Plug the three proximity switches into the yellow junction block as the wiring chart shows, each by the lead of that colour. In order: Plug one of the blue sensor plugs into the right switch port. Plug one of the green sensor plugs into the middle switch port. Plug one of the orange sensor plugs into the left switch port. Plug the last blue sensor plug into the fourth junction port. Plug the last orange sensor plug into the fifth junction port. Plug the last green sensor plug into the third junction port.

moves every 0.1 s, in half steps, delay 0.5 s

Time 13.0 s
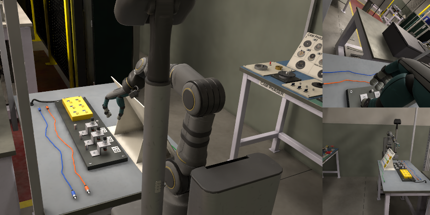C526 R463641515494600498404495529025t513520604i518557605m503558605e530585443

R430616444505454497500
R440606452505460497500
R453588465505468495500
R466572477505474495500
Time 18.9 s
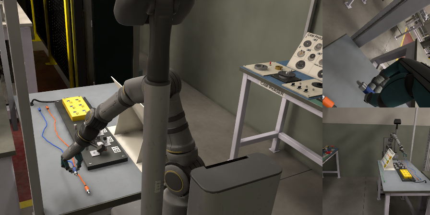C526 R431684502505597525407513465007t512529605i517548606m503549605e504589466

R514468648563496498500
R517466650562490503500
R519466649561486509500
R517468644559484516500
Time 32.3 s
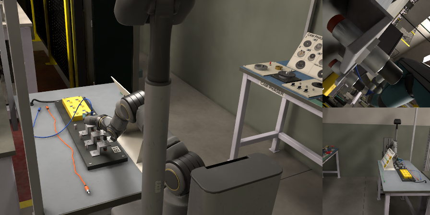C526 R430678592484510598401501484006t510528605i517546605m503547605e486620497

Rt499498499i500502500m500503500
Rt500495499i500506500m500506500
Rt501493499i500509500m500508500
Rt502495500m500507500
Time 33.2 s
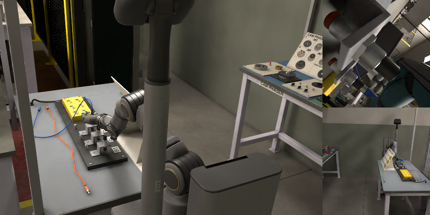C526 R430678593484511598401502484018t511522604i518552605m503554605e486619496

R513460458498502498500
R521436448489508494500
R534418441477516491500
R547402436466522487500
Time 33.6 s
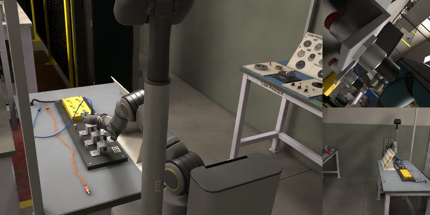C526 R430678592484511598401502484024t512520604i518557605m503558605e486619496

R559394434460526486500
R568392436456528485500
R569396442456528487500
R573400451455528490500
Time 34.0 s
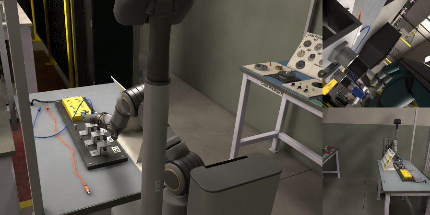C526 R432672586486513598401503486024t512521604i518557605m503558605e488610491

R578404456455526490500
R587406460453524492500
R596410460451520492500
R609420464446516498500
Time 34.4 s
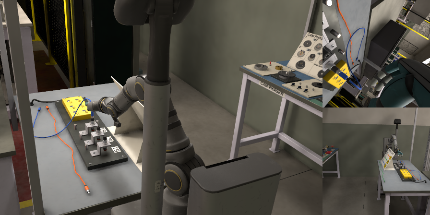C526 R441655574502534594400509498024t512521604i518557605m503558605e501593475

R622430469443510502500
R638452476444498508500
R647476480446488514500
R651504487451474519500
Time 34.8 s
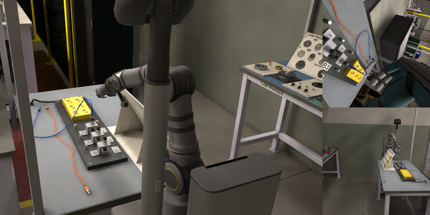C526 R456639566519557580402517511024t512521604i518557605m503558605e515586464

R649530496456466522500
R643558505464458520500
R633580509469456519500
R620598512474458514500
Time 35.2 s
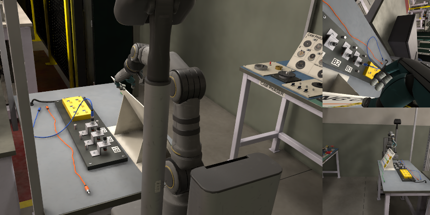C526 R476628559523579556403521511024t512521604i518557605m503558605e521585459

R605610514476460511500
R591622513479466505500
R580630511480470500500e519566596
R567636506483478496500
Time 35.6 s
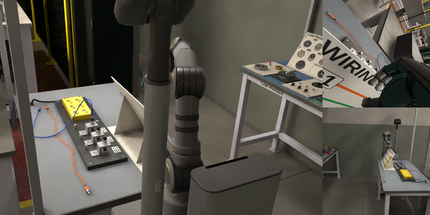C526 R501632557505593535401510488024t512521604i518557605m503558605e522586468

R556636502484484491500
R540630497485490489500
R528618496485494489500
R515596493487498488500
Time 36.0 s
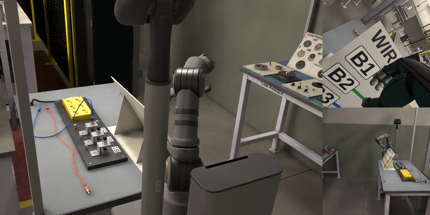C526 R520651559490598520407498463024t512521604i518557605m503558605e526594487

R509574494490500490500
R505550495
R502532498497500497500
R500516498
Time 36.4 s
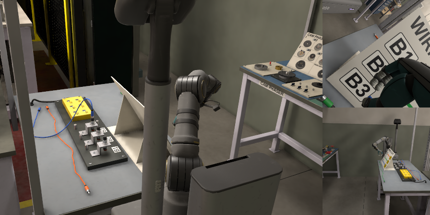C526 R531676559492599508412497453024t512521604i518557605m503558605e528606501

hold
hold
hold
hold
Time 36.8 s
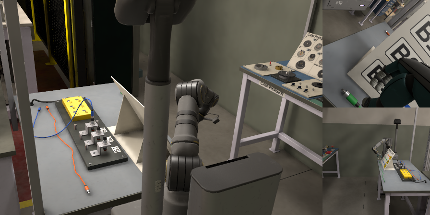C526 R533691558498600502412499452024t512521604i518557605m503558605e529612506

hold
hold
hold
hold
R500518502500502500500
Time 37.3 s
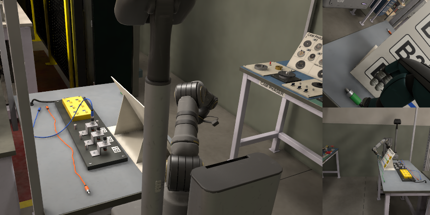C526 R533693557499600501412499452024t512521604i518557605m503558605e529613506

R502536502500504500500
R502548502
R502548502e497524515
R502540500
R500532500
R500522500
R500514500
hold
